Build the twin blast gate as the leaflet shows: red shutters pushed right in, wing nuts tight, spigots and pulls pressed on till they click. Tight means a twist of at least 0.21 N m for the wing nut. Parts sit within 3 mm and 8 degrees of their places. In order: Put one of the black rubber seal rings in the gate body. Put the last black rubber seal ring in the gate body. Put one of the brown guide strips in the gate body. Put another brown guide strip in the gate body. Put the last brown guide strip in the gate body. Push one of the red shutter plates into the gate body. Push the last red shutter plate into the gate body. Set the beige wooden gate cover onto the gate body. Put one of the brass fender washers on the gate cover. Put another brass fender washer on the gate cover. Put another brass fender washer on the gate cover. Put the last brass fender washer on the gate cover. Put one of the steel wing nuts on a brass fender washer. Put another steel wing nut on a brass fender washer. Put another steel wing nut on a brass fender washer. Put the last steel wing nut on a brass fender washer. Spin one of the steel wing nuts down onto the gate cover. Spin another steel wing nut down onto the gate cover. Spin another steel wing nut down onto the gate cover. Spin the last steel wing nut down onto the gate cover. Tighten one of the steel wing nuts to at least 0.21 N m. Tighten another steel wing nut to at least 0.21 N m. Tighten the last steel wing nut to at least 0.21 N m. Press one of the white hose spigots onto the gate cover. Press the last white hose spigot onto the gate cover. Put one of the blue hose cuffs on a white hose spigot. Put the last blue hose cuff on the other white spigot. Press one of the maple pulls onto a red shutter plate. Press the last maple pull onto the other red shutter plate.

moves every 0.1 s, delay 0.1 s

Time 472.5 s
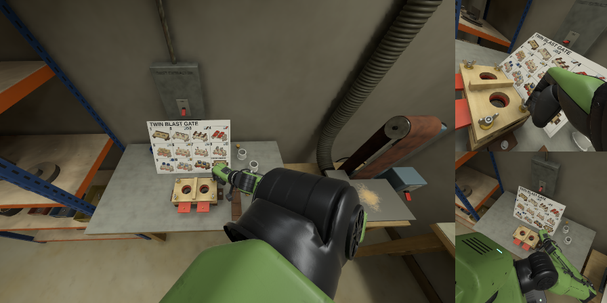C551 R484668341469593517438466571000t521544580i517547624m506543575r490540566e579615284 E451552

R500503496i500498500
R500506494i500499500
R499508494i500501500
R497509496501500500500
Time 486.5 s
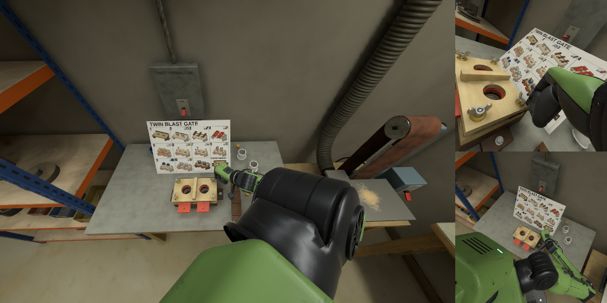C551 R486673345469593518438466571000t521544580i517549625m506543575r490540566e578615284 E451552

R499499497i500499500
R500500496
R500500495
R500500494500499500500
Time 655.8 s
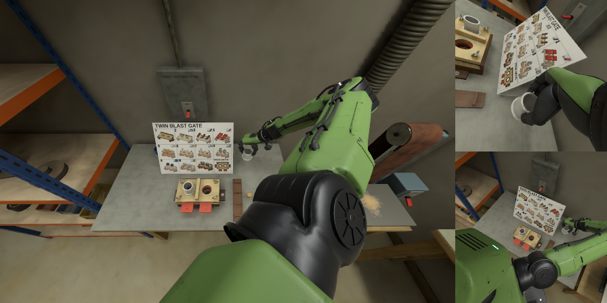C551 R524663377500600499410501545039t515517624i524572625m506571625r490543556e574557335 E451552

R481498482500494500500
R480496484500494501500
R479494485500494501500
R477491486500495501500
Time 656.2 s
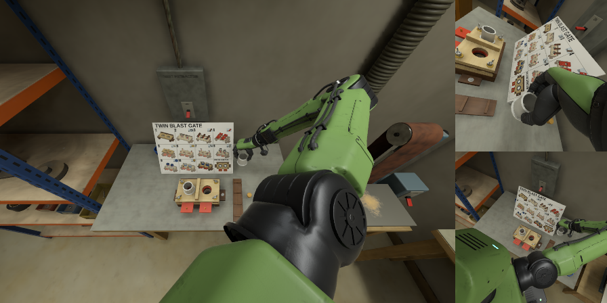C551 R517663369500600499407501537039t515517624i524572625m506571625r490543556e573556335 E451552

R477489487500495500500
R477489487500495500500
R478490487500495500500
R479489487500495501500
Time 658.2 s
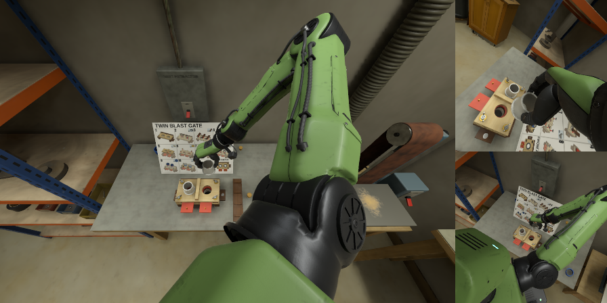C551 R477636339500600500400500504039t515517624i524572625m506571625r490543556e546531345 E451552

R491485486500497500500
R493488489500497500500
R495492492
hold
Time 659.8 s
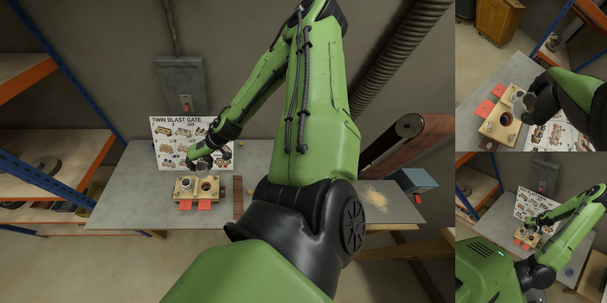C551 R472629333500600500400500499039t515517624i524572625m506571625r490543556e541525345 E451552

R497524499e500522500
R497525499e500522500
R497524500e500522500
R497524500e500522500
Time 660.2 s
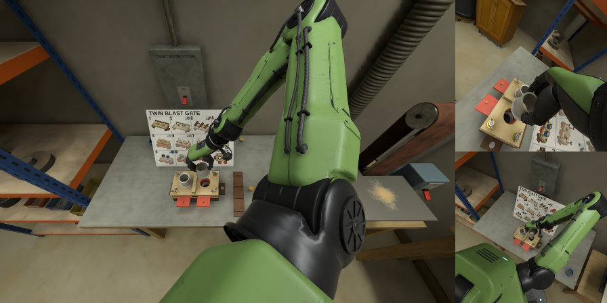C551 R473630333500600500400500499039t515517624i524572625m506571625r490543556e541524345 E451552

R497525499e500523500
R497525499e500523500
R497524499e500523500
R497522499e500521500
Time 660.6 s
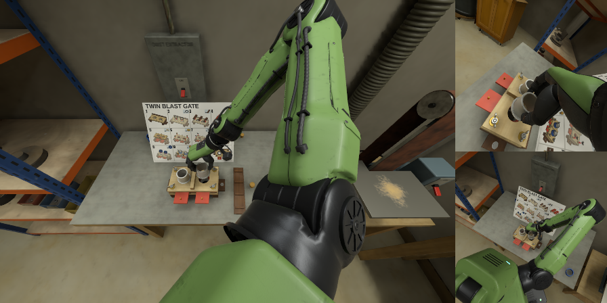C551 R473630333501600500400501499039t515517624i524572625m506571625r490543556e541524345 E451552

R497518499e499519499
R498512500e499513499
R499505500t502518497m500489497
hold
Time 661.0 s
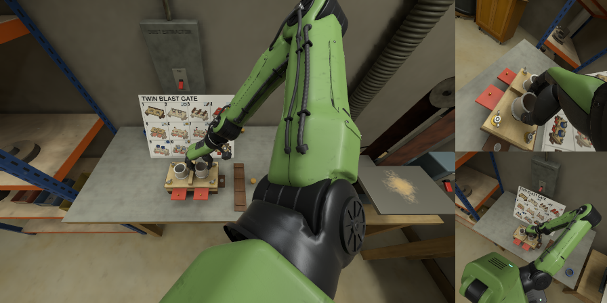C551 R472629332500600500400500499039t515517624i524572625m506571625r490543556e540523344 E451552

hold
hold
hold
R500500502501500500500
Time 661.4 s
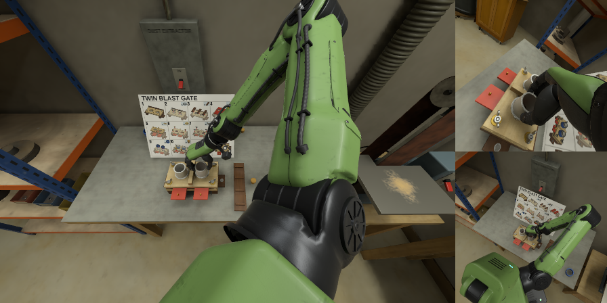C551 R472629333500600500400500499039t516517624i524572625m507570625r490543556e540523344 E451552

R500500503502500501500
R500500503
R500500501501500500500
Rt500519497
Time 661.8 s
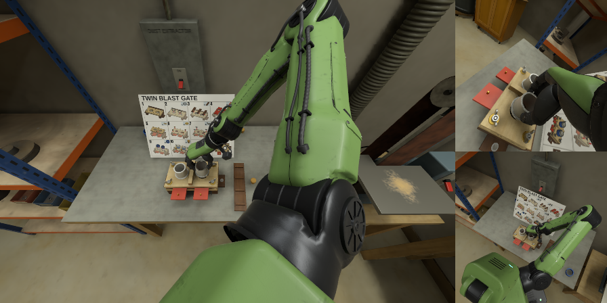C551 R472629334499600502400499499039t516517624i524572625m507570625r490543556e541524344 E451552

hold
hold
hold
hold
R500502500
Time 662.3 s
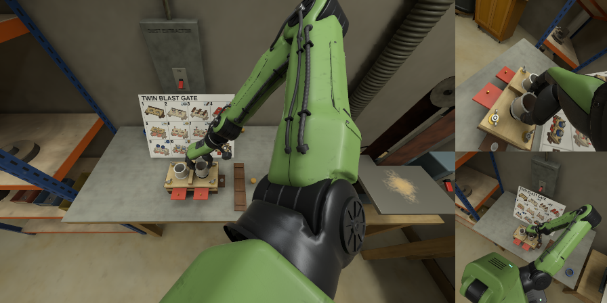C551 R472629334500600502400500499039t516517625i524572625m507570625r490543556e541523344 E451552

R499503500
R499503500
hold
hold
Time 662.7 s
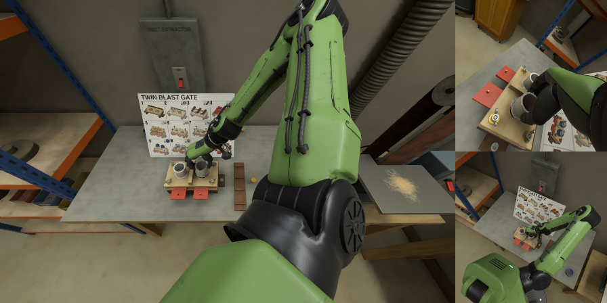C551 R472628334500600502400500499039t516517625i524572625m507570625r490543556e541523344 E451552

hold
R501500499
hold
hold
R500500499
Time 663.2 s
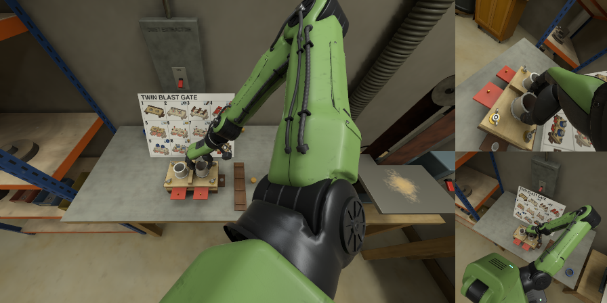C551 R472629334500600502400500499039t516517625i524572625m507570625r490543556e541524345 E451552

hold
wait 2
R500502500
R500505500e500505500
R500506500t499519496e499506500
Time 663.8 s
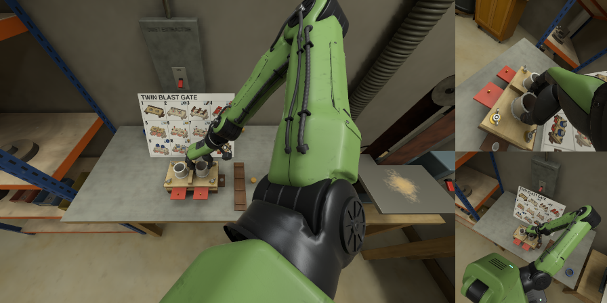C551 R472629333500600502400500499039t516517625i524572625m507570625r490543556e541524345 E451552

R500504499
hold
hold
hold
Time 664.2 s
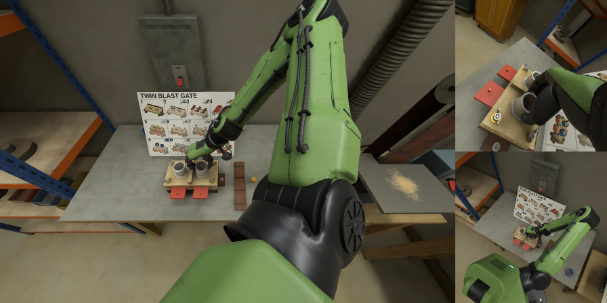C551 R472629333500600502400500499039t515517624i524572625m507571626r490543556e541524344 E451552

Rt502526494i499488498m499485495
Rt502529492i499487497m499484493
Rt502530492i498486497
hold
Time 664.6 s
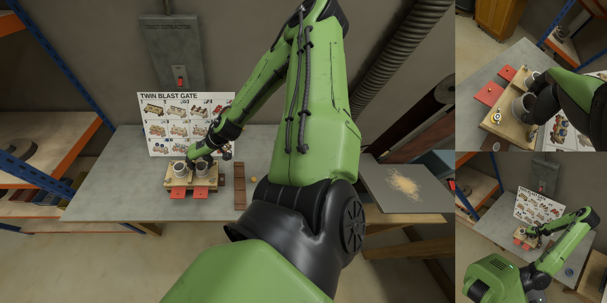C551 R472629333499600502400499499038t515518624i524572625m506570625r490543556e541524345 E451552

hold
R499502500m500484494e499502500
R499507500e499506500
R500510500e499509500
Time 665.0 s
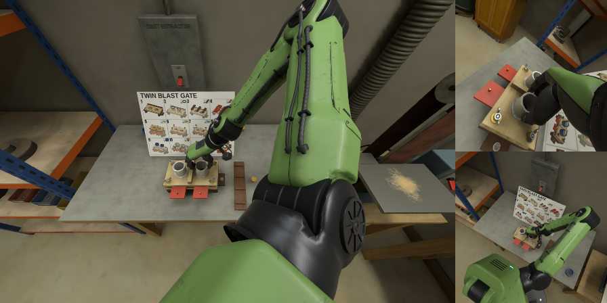C551 R472629333499600502400499499038t515518624i523572625m506570625r490543556e541523345 E451552

R500508500e500508500
Rt503530492m499486495
hold
hold
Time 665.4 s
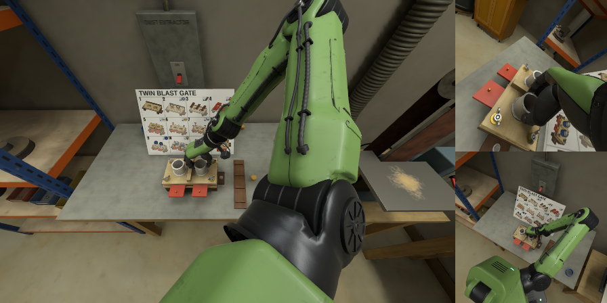C551 R471627334499600503400499499038t514516624i523570625m506569624r490543556e540522345 E451552

R502505500
R503502500e505502501
R503500501e505500501
R502500501
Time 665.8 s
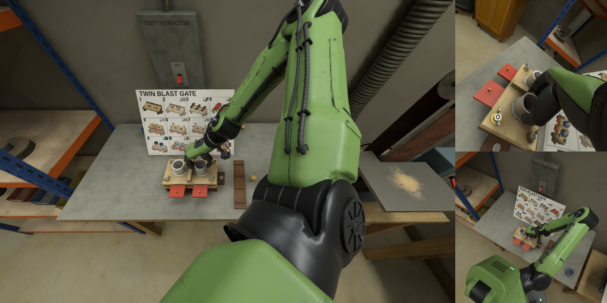C551 R472628334500600503400500499038t514517624i523571625m505570625r490543556e540523344 E451552

hold
hold
Rt502526494i499488497m500487496
Rt501520496i499491498m500490497
Rt501515498i499493499m501492498
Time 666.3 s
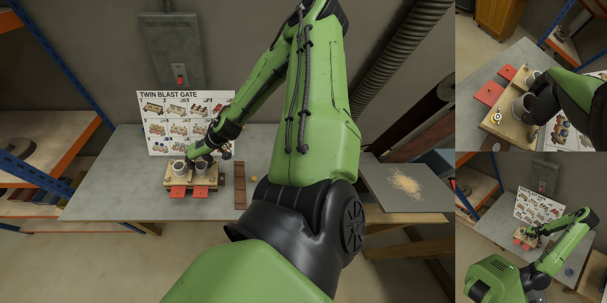C551 R472628334500600502400500499039t515517624i524572625m505570625r490543556e541523345 E451552

Rt500512498i499494499m501493498
Rt500510499i500495499m500494498
Rt500509499i500496499
Rt500508499m500495498
Rt500507500m500495499r500500501
Rt500506500i499497500
R501499500m500495499r500499502
R501497500r500499502
R501497500t500505499i500496499m500495499r500499502
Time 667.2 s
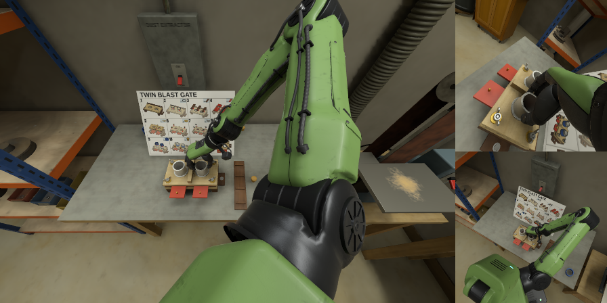C551 R472629334500600502400500499041t515517625i524573626m506572626r490542557e541524345 E451552

hold
Rr500500501
hold
Ri499496499r500500501
hold
Rt500502500i500498500m500497499
Rt500499500i501500500m500501500r500500499
Rt500498500i500502500m500502500
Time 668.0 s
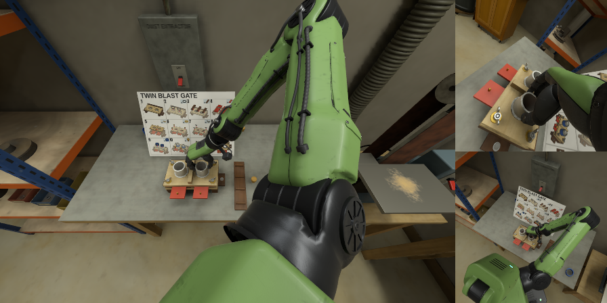C551 R472629334500600502400500499042t515517624i524574626m506573626r490542560e542524344 E451552

Rt500497500i500503500m500503500
Rt500496500i500504500m500504500
Rt500492500i500508500m500511499r500499502
Rt500495500m500509499r500499505
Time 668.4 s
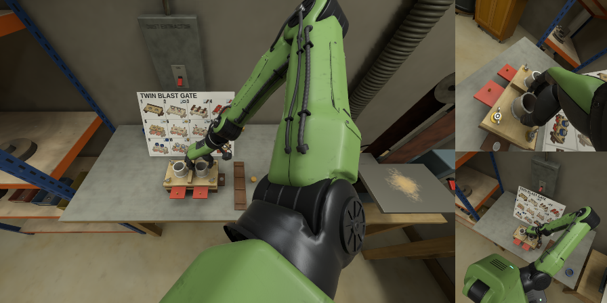C551 R472629334500600502400500499049t515513624i524578626m506577626r490542559e541524345 E451552

Rm500506499r500499505
Rm500501500r500500504
Rr500500503
hold
Rt500501500
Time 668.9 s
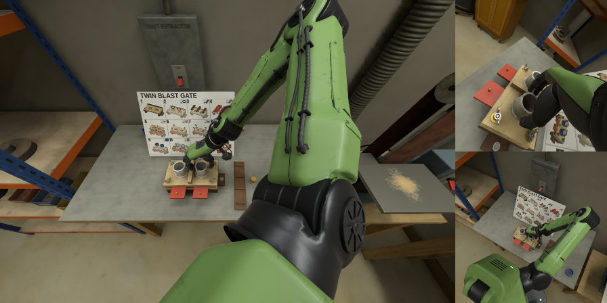C551 R472629334500600502400500499060t515509624i524584626m506584626r490541565e541524345 E451552

hold
Ri499500500
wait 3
R500496500e499496500
R500491500e499491500
R500486499e500486500
R500481499e500482500
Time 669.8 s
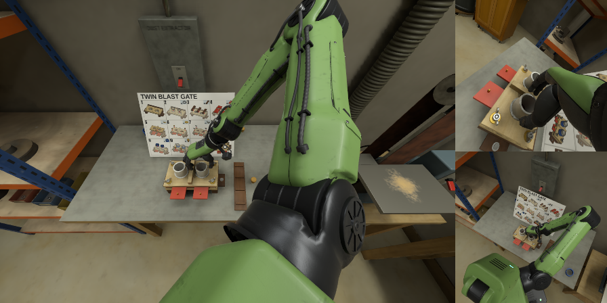C551 R472629334500600502400500499059t515510624i523584626m506584626r490541566e541524344 E451552

R500475500e500477500
R500471500e499474499
R501473500e499475499
R502474500e500477500
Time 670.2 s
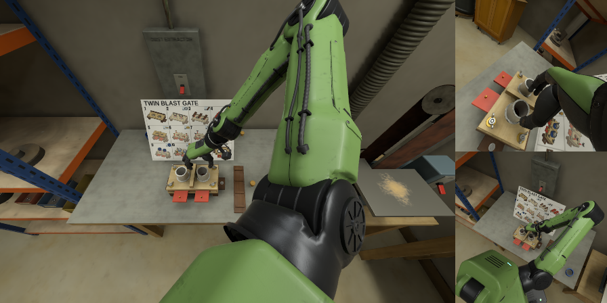C551 R472628334499600502400499499059t515510624i523584626m506584626r490541566e541522344 E451552

R503476500e500478500
R503475500e500477500
R503475500e500477500
R502475500e500477500
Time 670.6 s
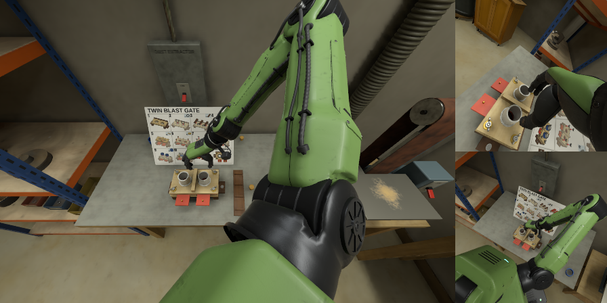C551 R471628333499600502400499499059t515510624i523584626m506584626r490541566e541523344 E451552

R502475500e500477500
R502476500e500478500
R503476501e500478500
R503476501e500478500
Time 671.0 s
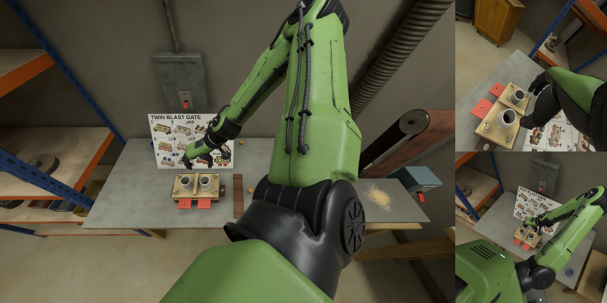C551 R471628333499600502400499499059t515510624i523584626m506584626r490541566e541523344 E451552

R502475500e500477500
R502475500e500477500
R502476500e500478500
R502479500e501480501
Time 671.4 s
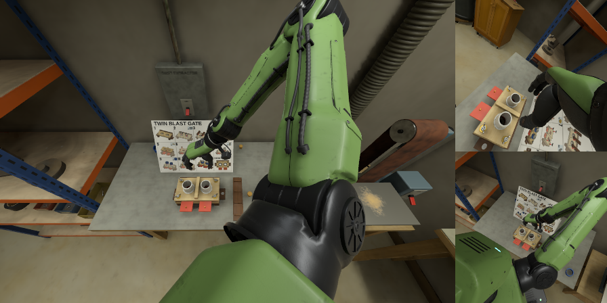C551 R471628333499600502400499499059t515510624i523584626m506584626r490541566e541523344 E451552

R502484500e501483501
R501491500e500490501
R500497500
hold
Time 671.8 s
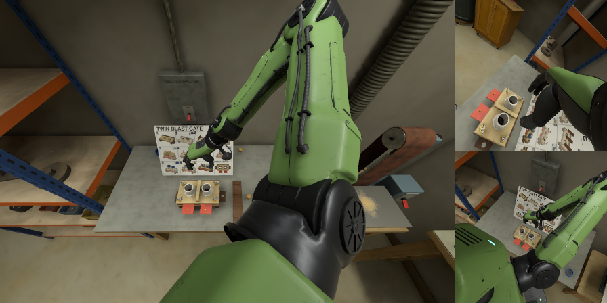C551 R472629334500600502400500499059t515510624i523584626m506584626r490541566e541524345 E451552

hold
hold
hold
R502502501499502500500t500494500i500506500m500506500
R505506503499506500500t500493500i500507500m500507500
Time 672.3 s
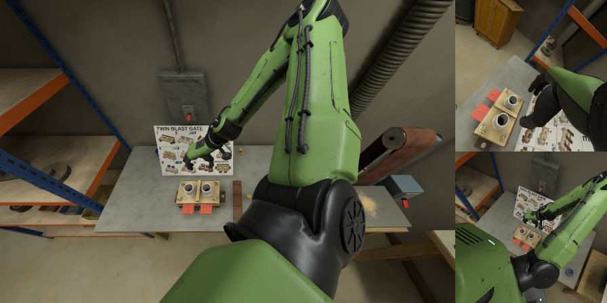C551 R472629333500600502400500499059t515510624i523584626m506584626r490541566e541524345 E451552

R508512505498509501500
R511516506498512501500
R514518506498514501500
R516518505497515500500
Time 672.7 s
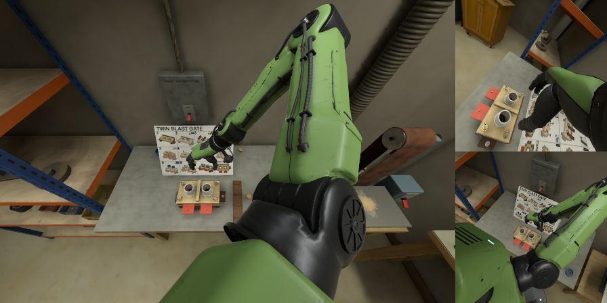C551 R475633335499600500401499512072t515503624i523591626m506591626r490541566e546530345 E451552

R516517504497516500500
R515515505498516500500
R516515505498516499500
R518516504498516499500
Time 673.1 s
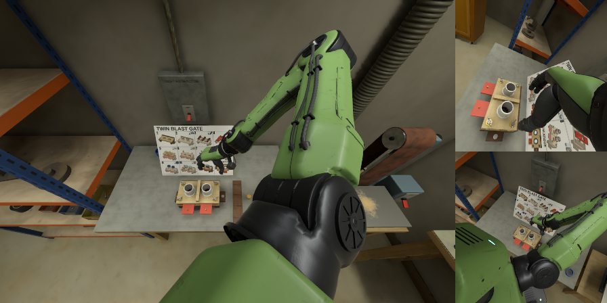C551 R482641337498600496406499534073t515503624i523591626m506591626r490541566e555539344 E451552

R519516504497516500500
R519515504498516500500
R520514503498516499500
R520514502498516499500
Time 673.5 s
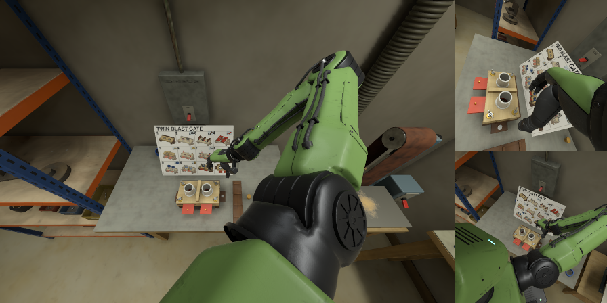C551 R490648339497600493417501555073t515503624i523591626m506591626r490541566e563547341 E451552

R520513501498516499500
R521513500498516499500
R522513500498516499500
R523513501499516499500
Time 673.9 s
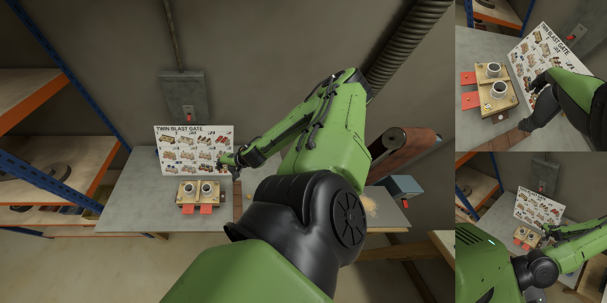C551 R499654340496599491433504574073t515503624i523591626m506591626r490541566e571555337 E451552

R523513500499516499500
R522512500498516499500
R522511500498516499500
R522511500499516499500
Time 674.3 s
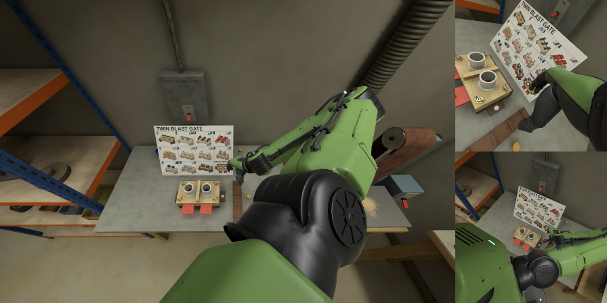C551 R509659340495599490452507588073t515503624i523591626m506591626r490541566e578561331 E451552

R522512498499516499500
R523512497499517499500
R523511496499517499500
R522511495499516499500
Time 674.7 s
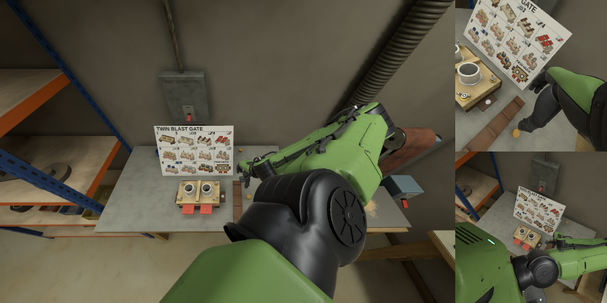C551 R518665339493599489475509596073t515503624i523591626m506591626r490541566e585568322 E451552

R522511494499516499500
R523510493499516499500
R523510494499516499500
R521510494500516499500
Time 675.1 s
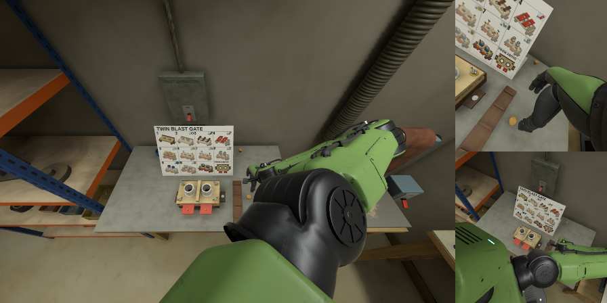C551 R528670337492599489499511599073t515503624i523591626m506591626r490541566e590573314 E451552

R521511493500516499500
R521510492500516499500
R521510491500516499500
R521510491500516499500
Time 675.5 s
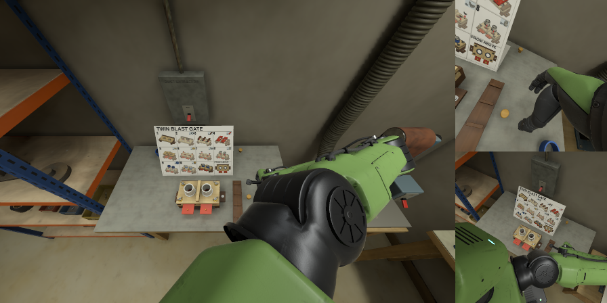C551 R537674334490599491523511597073t515503624i523591626m506591626r490541566e594578306 E451552

R521510491500516498500
R521510490500516498500
R521511488500516498500
R522511487500516498500
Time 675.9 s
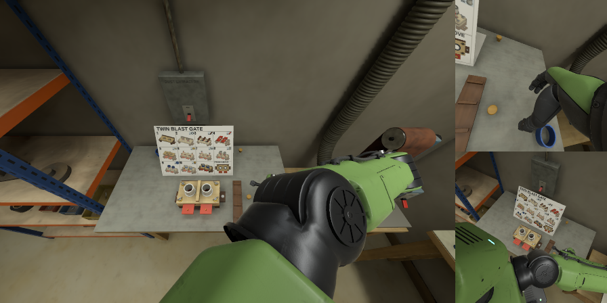C551 R545678331490599493543511590073t515503624i523591626m506591626r490541566e596583297 E451552

R521511488500516498500
R520511488501516498500
R518510486501516497500
R518510485500516497500
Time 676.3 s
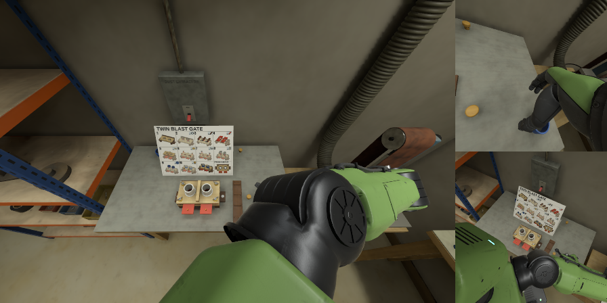C551 R555683325492600496566509575073t515503624i523591626m506591626r490541566e597587289 E451552

R518511485501516497500
R518511486501516496500
R516509486501514496500
R513508487501512497500
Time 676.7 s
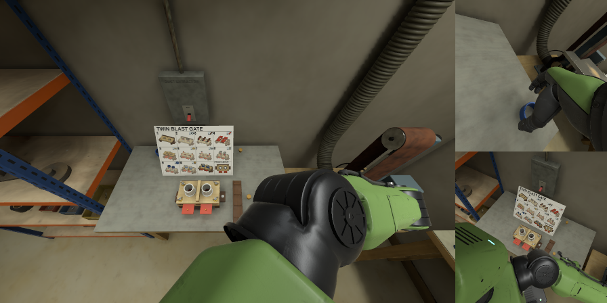C551 R564688319496600498582504557073t515503624i523591626m506591626r490541566e597593280 E451552

R511506489501510497500
R508504492501507497500
R505502495500504499500
hold
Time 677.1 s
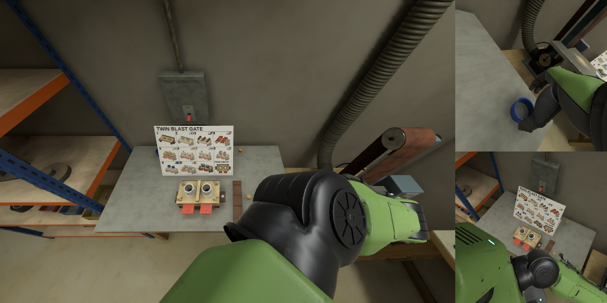C551 R569690314500600500590501544073t515503624i523591626m506591626r490541566e596596276 E451552

R500500500500500500500
hold
R499500500
R499505500e500506500
R500512500e500513500
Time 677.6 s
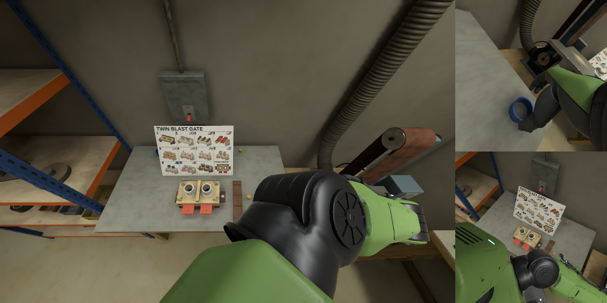C551 R569691314500600500590500543073t515503624i523591626m506591626r490541566e596596275 E451552

R500518499e500519500
R500519499e501519500
R500514500e500515500
hold
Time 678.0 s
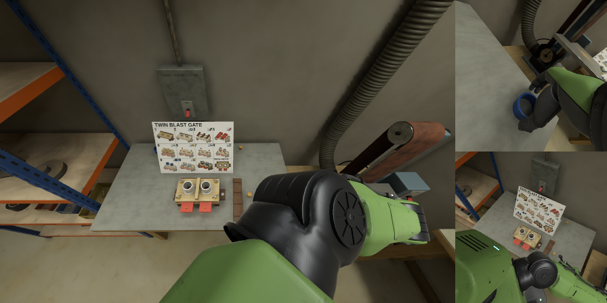C551 R569691314500600500590500543073t515503624i523591626m506591626r490541566e596595275 E451552

hold
Rt500502500m500499500
Rt500505500i500496500m500495500
Rt500505500
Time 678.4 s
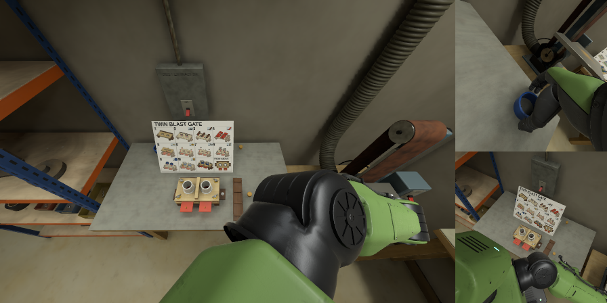C551 R569691314500600500590500543072t515504624i523591626m506591626r490541566e596596275 E451552

Rt500505500m500495500
Rt500505500i500496500m500495500
Ri500496500m500495500
Rt500504500i500496500m500495500
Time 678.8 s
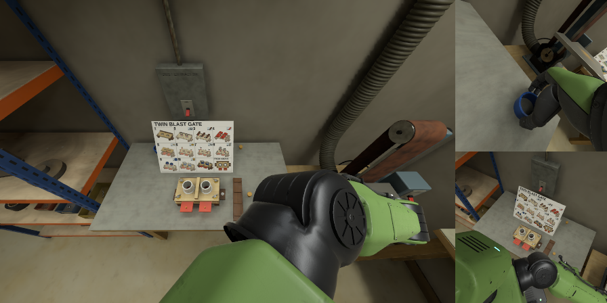C551 R569691314500600500590500543060t515510624i523585626m506584626r490541566e596596275 E451552

Rt500504500i500496500m500495500
Rt500504500i500496500m500494500
Rt500499500i500496500m500498500
Ri500495500m500500499
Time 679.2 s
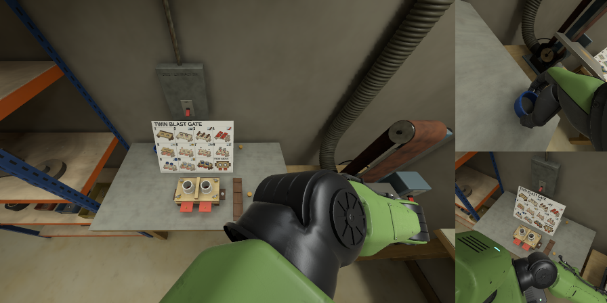C551 R569691314500600500590500543052t515512624i523580626m506579626r490541566e596596275 E451552

Ri500495500
Ri500495500
Rt500505500i500499500m500497500
Rt501512499i500497499m500495499r500500498
Rt501518498i500495499m500492499r500500497
